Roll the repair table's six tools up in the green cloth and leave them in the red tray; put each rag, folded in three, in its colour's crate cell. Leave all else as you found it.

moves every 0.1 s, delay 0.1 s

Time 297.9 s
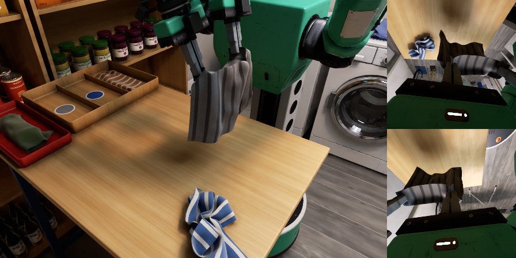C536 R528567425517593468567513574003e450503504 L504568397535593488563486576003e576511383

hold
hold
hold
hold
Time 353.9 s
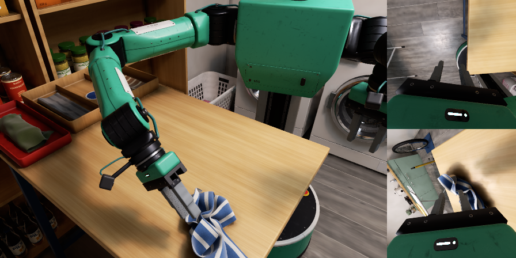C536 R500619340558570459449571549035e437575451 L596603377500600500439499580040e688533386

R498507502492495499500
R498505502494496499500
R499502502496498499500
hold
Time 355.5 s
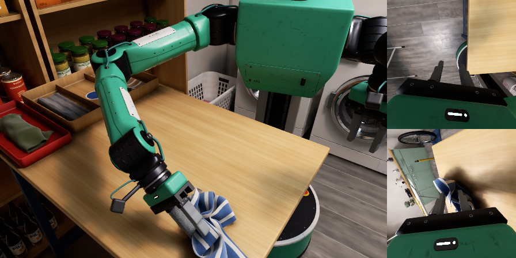C536 R505629336563564456447577537033e440586449 L596603377500600500439499580040e688533386

hold
hold
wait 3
R501499500
R502499500e502498497
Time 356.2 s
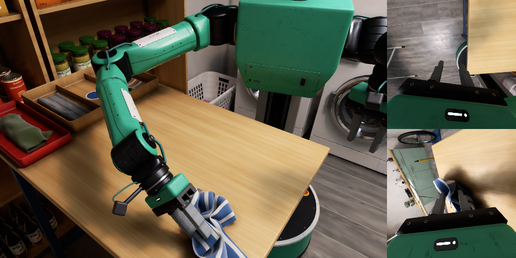C536 R506629335563564456447577537033e441586448 L596603377500600500439499580040e688533386

hold
hold
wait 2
R500499501500500500467
hold
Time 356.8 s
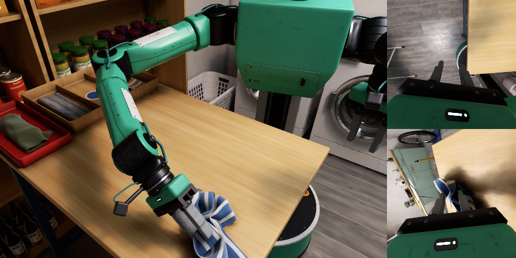C536 R506629335563564456447577537033e441585447 L596603377500600500439499580040e688533386

hold
hold
hold
hold
R491490507500500501500 L498499503
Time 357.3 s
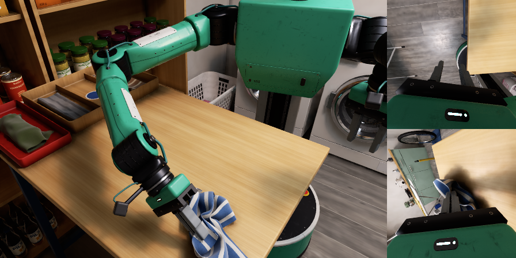C536 R506629335563564456447577537002e441585447 L596603377500600500439499580040e688533386

R482480514501501502500 L495499505
R475473519501502502500 L492498506
R472472521501502502500 L491498506
R472476523502502502500 L491499506
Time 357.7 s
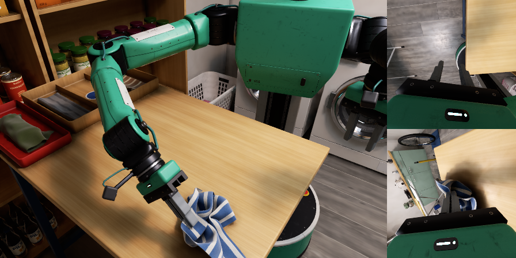C536 R499622340560566455446575538002e436581453 L594603378500600500439500580040e686532385

R474480523503502502500e488487521 L490499506
R476484525503502502500e489487521 L489499507
R479487526503502503500e489487523 L488499508
R481489529503503503500 L487500509499499499500
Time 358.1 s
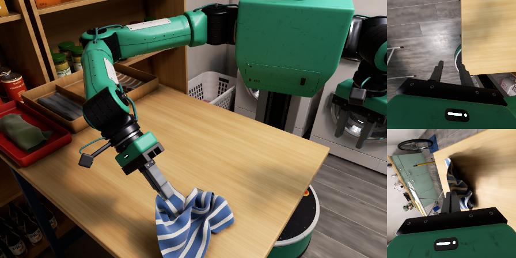C536 R487613350557569456445572543002e430574464 L590603380500600500439500580040e681530383

R481489530503503503500 L486499510
R482491531504503503500 L484498510500498500500
R483494531504503502500 L484500509e481493495
R485496531504503502500 L484500508500499501500e480493496
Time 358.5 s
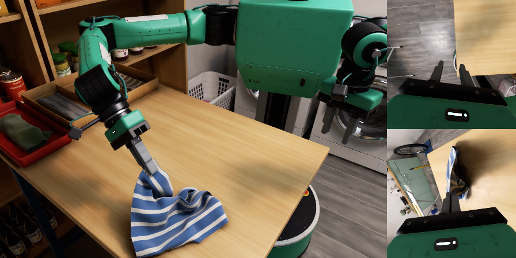C536 R478609362551574456444568548002e425570476 L583602384501600500438501578040e674528381

R487499531504502502500 L483499508500499501500e480494496
R489502531504502502500 L483499508500498500500
R489504532504502501500 L483499507
R490507534504502501500 L481499507500499500500
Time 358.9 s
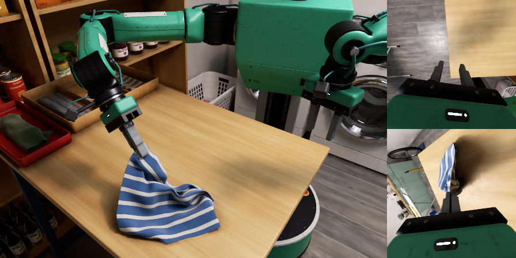C536 R471609376547578458445563554002e422569489 L575603387501600500436501577040e665524379

R492509536505502501500 L480499506500499501500
R492510535504503502500 L480499505500498501500
R492511535504503502500 L480500505
R494512535504502501500 L479500506500499500500e475496498
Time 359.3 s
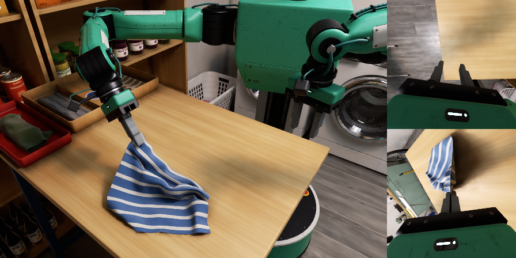C536 R467613391544581461446559560002e420570503 L566602390500600500434500576040e655523377

R495512533504502501500 L479499506500498500500e475495500
R496511533504502502500 L479499507e477497499
R497510534503502502500 L480500507500499501500e476499499
R498510535503502501500 L479500507
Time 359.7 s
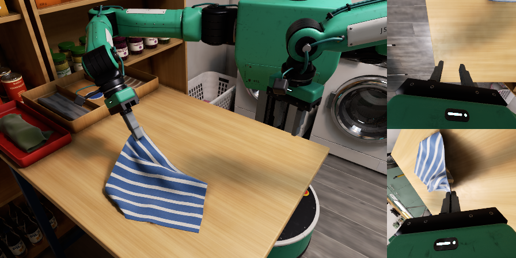C536 R463618406541584464446554565002e420571516 L556603392501600500433500574040e644521377

R498510537503502501500 L477500508500499500500
R499510538503502502500 L475499507500499500500
R500509537503502502500 L476499507500499501500
R501509534503501501500 L479500507500499501500
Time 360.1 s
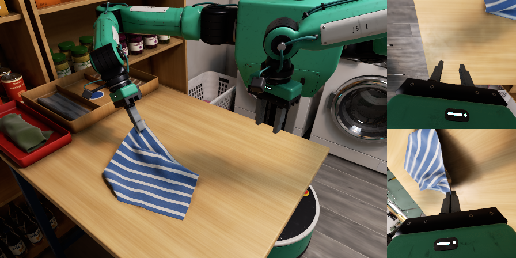C536 R462623422538586466448550569002e423572532 L545603395501600500432500573040e632521377

R501509530503501501500 L481500506e477499504
R500507525503501501500 L484500505500499500500e481499504
R500505519 L488499504
R501503510 L495499502
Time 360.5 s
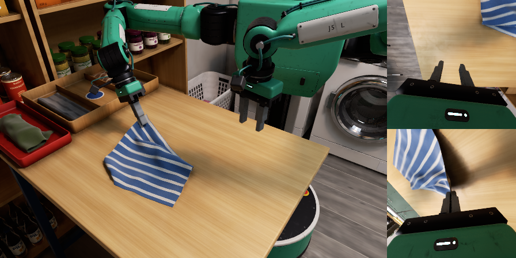C536 R461628435536588469448547572002e427572544 L536603397501600500431500572040e623521378

hold
hold
hold
hold
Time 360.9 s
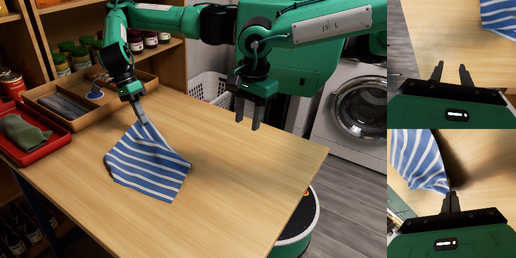C536 R461629437536588469448546572002e428572546 L534603397501600500430500572040e621521378

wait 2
L503499500
hold
L503499500
hold
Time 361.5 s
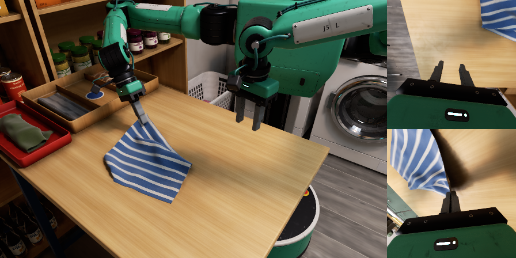C536 R461629437536588469448546572002e428572546 L535603397500600500431500572040e622521378

hold
L492505505499500500496
L481510509499501500490
R500499501501501500500 L473513511500502500500
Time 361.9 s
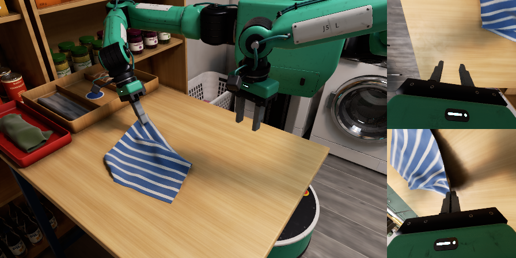C536 R461628437536588469448546572002e428572546 L534604398500600500430500572039e620521378

L471515511500502500494e466510505
L468517512500502501500e463511507
L466519514500503501495e461515508
R502499501 L465520515500503501500e461518509
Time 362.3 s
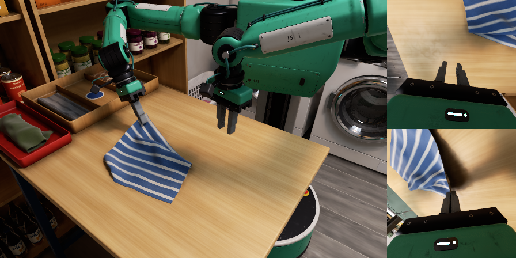C536 R461628437536588470449546573002e428572546 L520611402501600500433501574024e605526380

L466520515500502501497e462519511
L468520513500502500500e465519511
L470520511500503500500e467521511
L472521510500503501500e470522511
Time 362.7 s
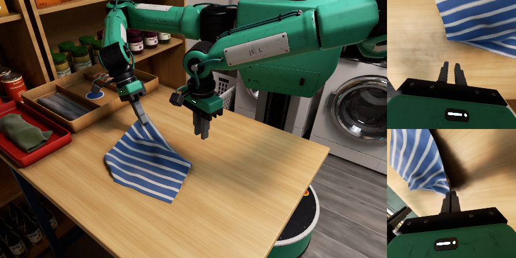C536 R461628437536588469449546572002e428572546 L504620408501600500436500577016e588534385

L474523510500503501497e472522512
L477523508
L482521505499502501500
L490517501
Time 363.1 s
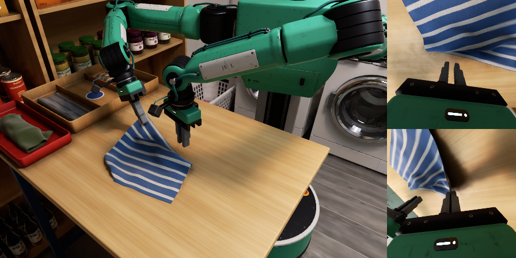C536 R461629437536588470449546572002e428572546 L492630412501600501439500579013e576543389

L496512499
L498509498
L499507499
L500503500
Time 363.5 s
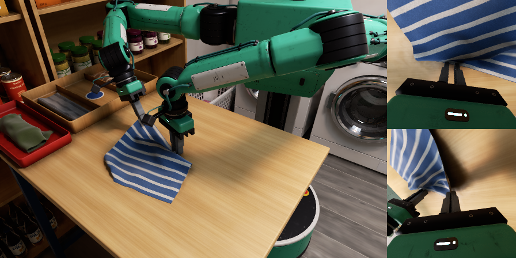C536 R461628437536588470449546572002e428572546 L488637411500600500440500580013e573548390

hold
hold
R502500501499498501500 L506502506500497500500
R504501503498497502500 L511501511500495500500
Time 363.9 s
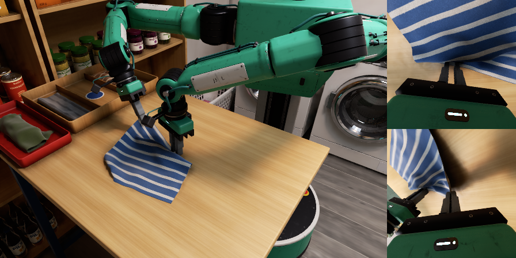C536 R461628438536588469449546572002e428572546 L488637411500600500440500580013e572548390

R505502505498496502500 L516501516500493500500e502491501
R506502506498495502500 L518502518501492500500e503490501
R507503506498494502500 L520502518501491499500
R507503505498494502500 L521502518500490499500
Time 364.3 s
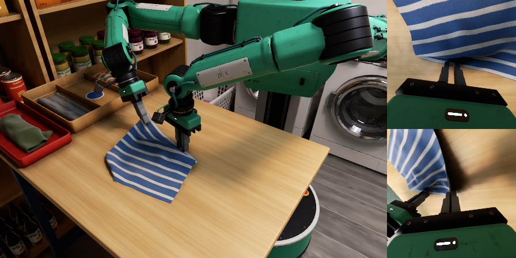C536 R463630439536588469443547567002e429572548 L493637417499600500432500573013e574544390

R507502505498495502500 L521502518500491499500
R509502507498495502500 L521503518501492500500
R512502508498495502500 L522502518501492500500
R515501508499495502500 L524502517500493499500e503489503
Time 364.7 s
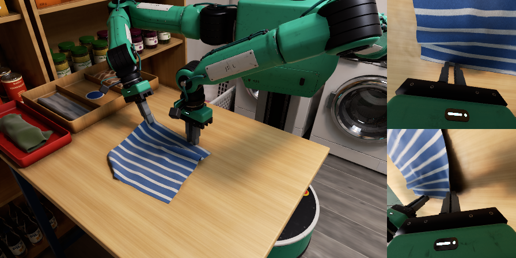C536 R465631442536588469436547561002e430572550 L501637425499600500423500563013e577539390

R518501509499495502500 L525502516500493499500e503488503
R521501510498495502500e503503505 L526502515501493499500e505490501
R522501509498495502500 L525502513501494499500
R521500508498496502500 L524502511500494499500
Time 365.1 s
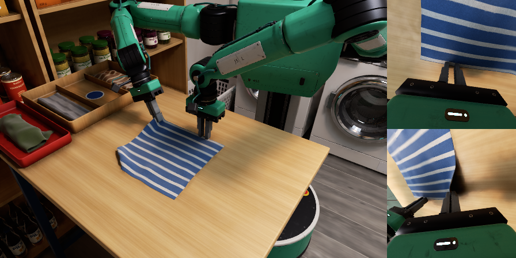C536 R473632446536588469431547555002e431572552 L510637431499600500416500555013e579533392

R517500507499497501500 L520502509500495499500
R512500506499497501500 L516502508501496499500
R507499504 L511502505
L506502502
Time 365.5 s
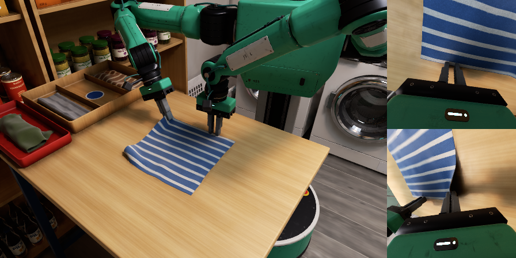C536 R480633449536588469427547550002e431572553 L518637435500600500413500549013e581530392

hold
hold
hold
R500499501500500500515
R499499502500500500516
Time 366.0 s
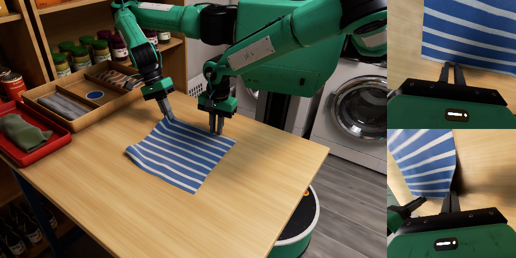C536 R480633449536588469427547550002e431572553 L518637436500600500412500548013e581529392

R499498503
R499498502500500500508
R499498502
R498497503500500501503 L503501500500500500505
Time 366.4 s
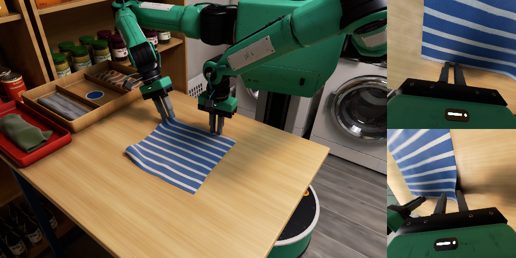C536 R479632450536588469427547550026e432572554 L518637436500600500412500548013e581529392

R495493505501501501500 L503498499500502500500
R493488507503503501503 L503493498500505500500
R490485507505505501500 L503487497500508500500
R490484507506507501500 L502483496500510500505
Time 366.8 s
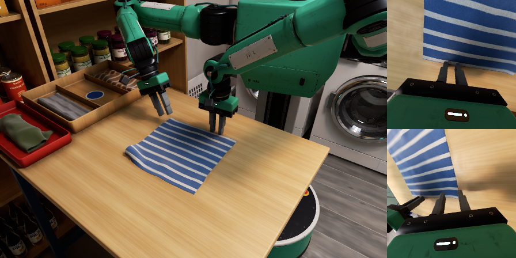C536 R476629452534589471428545553032e434572557 L519635435500600500415500553018e582529391

R493489503506508502500 L502486494500511500500
R496495499506509501505 L502491493500512500504
R498497497506510501500 L502494493500513500500e505501496
R498497497507511501500 L502494492500513500505
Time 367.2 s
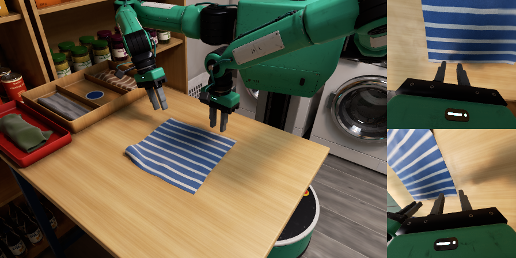C536 R473625453529592475435538566037e433572556 L520630432500600500426500567027e587529388

R499498497507513501500 L503493491500514500500
R499499495507514501505 L504494491500515500505
R499498495507515500500 L503494490500516500500
R499498495506515500500 L502495490499516500504
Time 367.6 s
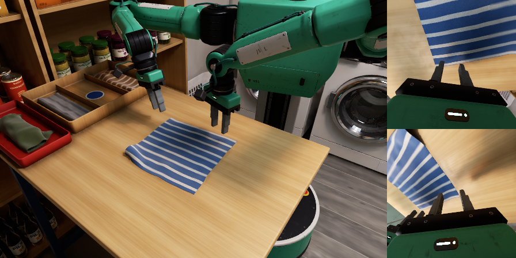C536 R472625451523595480450529581042e430572550 L520628428500600500443500582037e591530385

R499499495506515501500 L502495489499516500500
R500499496507516501503 L502496489500517500503e506505494
R501499495506516501500 L501497489500517500500
R500499495505516501500 L500497489500516500500
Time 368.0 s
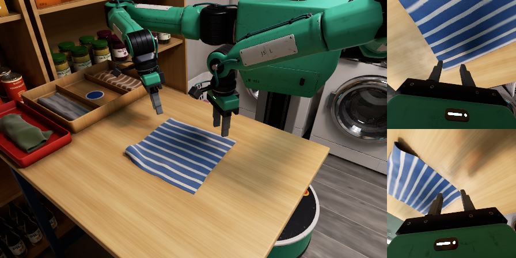C536 R471624448518597485471520594045e427572543 L521626423500600500466500594044e594532382

R500499495505516501500 L500497491500516500500
R501499495505515502500 L500498492500516500500
R502499496505515502500 L500499492500516500500
R502500495505515502504 L499500493500515500504
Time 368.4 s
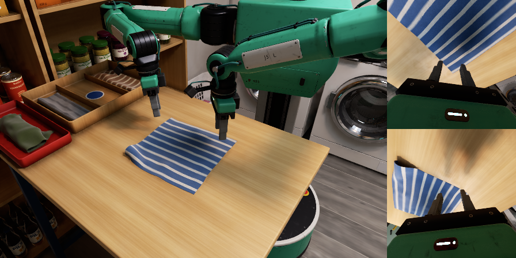C536 R471624446512599489494512599045e424572536 L520626419500600500490500599044e597535379

R503503494505515502500 L499502494500516500500e499506498
R504505493504515502500 L499504494500517500500
R505507493504516502497e495498479 L499506494500517500500e499505498
R505509492504516502500 L499508494499517500500e499511496
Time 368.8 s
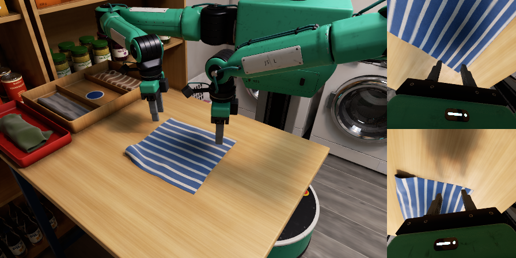C536 R472626443508600494518505598048e422572528 L519627415501600501515499599048e597538378

R505509491503516503500 L498509494499517501500e499514495
R506510492503515503500 L498509495500516500503
R506509493502513502500 L499508495500514500500
R506509494502512502500 L499507497500513500494
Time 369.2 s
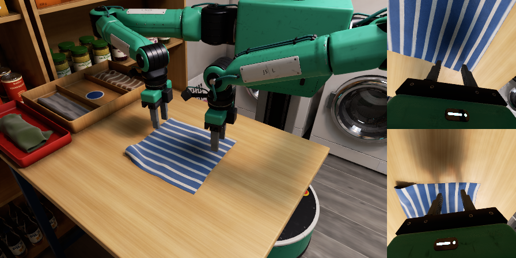C536 R474631439503600498540501591046e421572518 L518631413501600500540500592051e597542376

R505506495502510502500 L499505497500510500500
R504504496501507502500 L499504498500508501500
R503501498500504501500 L500502499
L501500500500501500500
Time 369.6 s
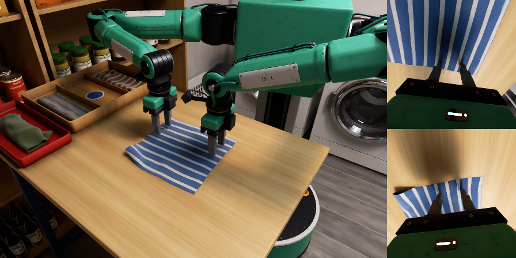C536 R476634437500600500552500585046e420573511 L517634411500600500553500585045e597546375

R501499501500500500500
hold
hold
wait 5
R501501500 L501502501
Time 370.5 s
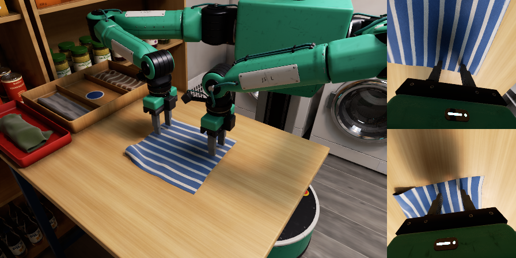C536 R476634437500600500553500585046e420573511 L517634411500600500553500585045e597546375

R501504500 L501505500
R500506500 L501506500
R500506501 L501506500
hold
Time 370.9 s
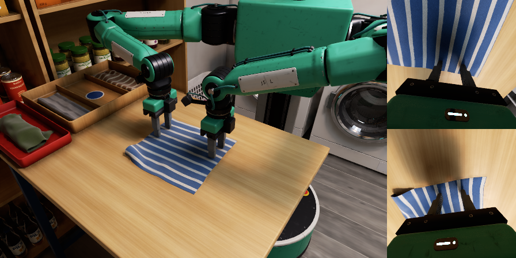C536 R475636437500600500553500585046e420574511 L517636411500600500553500585045e596547375

R501500501
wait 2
R501500501 L501500501
R501501501 L501502501
R501502500 L501503500500500501500
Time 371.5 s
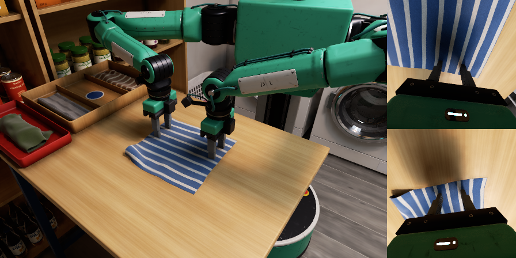C536 R475637437500600500553500585046e420574511 L517637411500600500553500585045e596548375

R501502500 L501503500
R501503500
hold
R502503501500500500496 L501503501500500500497
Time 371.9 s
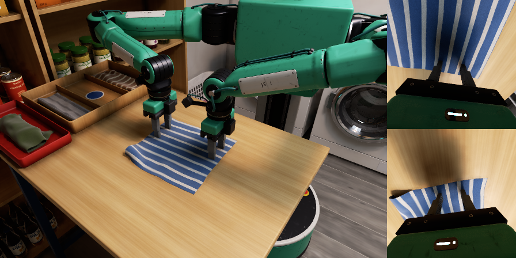C536 R475637437500600500553500585046e420574511 L517637411500600500553500585045e596549375

L502503501
R502502501500500500496 L502503501500500500495
R502502502 L502503502
R502502502500500500495 L502503502500500500496
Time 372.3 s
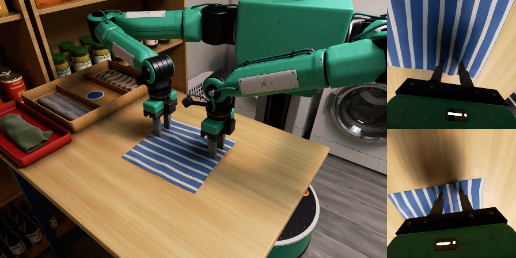C536 R475637437500600500553500585038e420574511 L517637411500600500553500585038e596549375

R502502502 L503503503
R502502502500500499496 L503502503500500500496
R503502503
R502502503500500500496 L502503502500500500495
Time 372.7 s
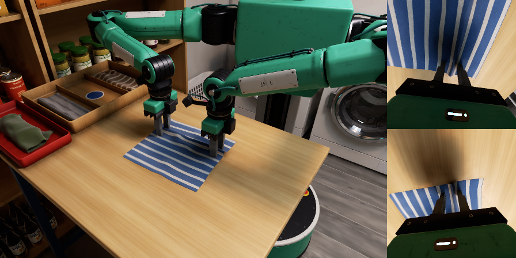C536 R476637437500600500553500585029e420574511 L518637412500600500553500585030e596548375

R502502502 L503503502
R502502502500500500496 L503503502501500500496
L503503502
R502503502501500500496 L502503502500500500496
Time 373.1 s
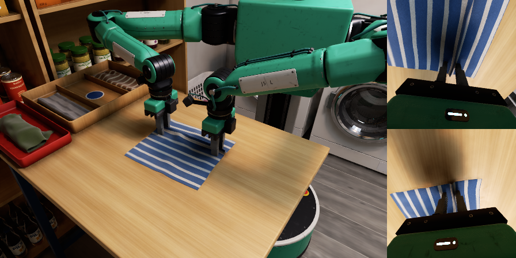C536 R476637438500600500553500585021e420574512 L518637412500600500553500585021e596548375

R502502503 L503503503
R502502503500500500496 L503503503500500500496
hold
R503503502500500500496 L502502502501500500497
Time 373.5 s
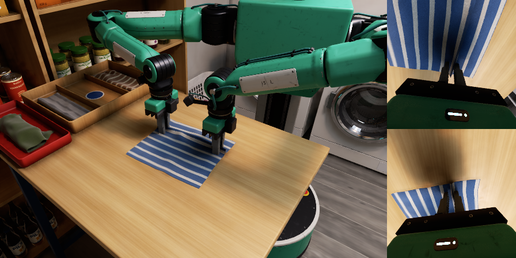C536 R476637439500600500553500585013e420574512 L518637413500600500553501585013e596548375

R503502503 L503503503
R502502503501500499497 L503503502500500500497
R502502502
R502502501 L502503502500500500495
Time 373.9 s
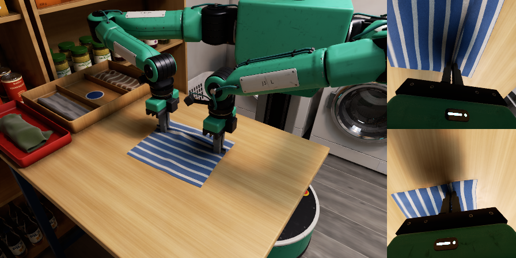C536 R477637439500600500552500585003e420574512 L519637413500600500553500585005e596548375

R502503502
L502503502
hold
R502503502
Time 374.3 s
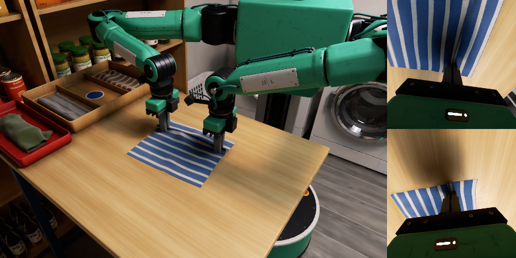C536 R477637439500600500552500585003e420574512 L519637414500600500553501585002e596548375

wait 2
R502495499500500500500 L502495501
R501487497500499500500 L502487499501499500500
R500479495500499500495 L502479497501498500500
R500475495500498500500 L503475496500498500500
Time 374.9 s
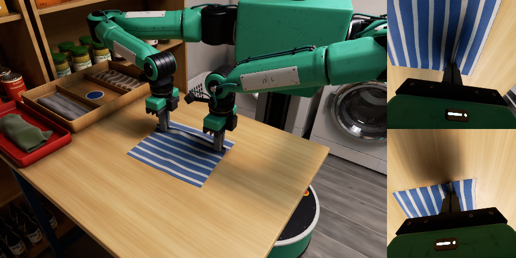C536 R477635439500600500552500585003e420574512 L519635413500600500552500585002e597547375

R499474493500497500500 L503474495500498500500
R498473490500497500500 L501474495500497499500e506486502
R497471486500496500500 L500472492500496499500e505485503
R497469482500495500500 L499469489500495500500e508488501
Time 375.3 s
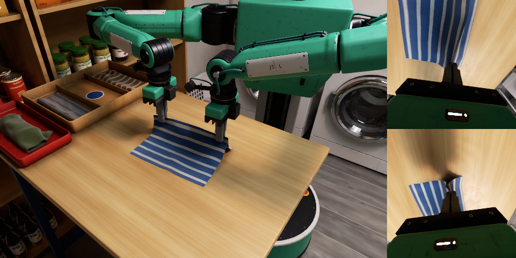C536 R476624435500600500549500587002e420571509 L520624411500600500549499587002e601541375

R497467478500495500500 L500468486500494500500e509487501
R496468476500494501500 L501470487500493500500e509487502
R495471475500493501500 L501472486500493500500e509488502
R495473475500493500500 L501472485500493500500
